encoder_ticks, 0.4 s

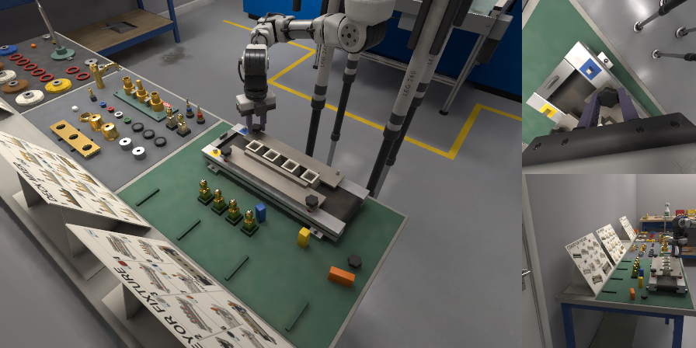R joints 102 75 -92 138 79 -100 155, 512 -170 97, 1 0 -100, -87 50 0, 32. Torso joints 683. Base. Camera 1120 323 715, -54 -42 -73, -61 79 0
3214,2902,1002,3622,2941,916,3812,32,683,0,0,2048

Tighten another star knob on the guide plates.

3214,2902,1002,3621,2941,916,3809,46,683,0,0,2048
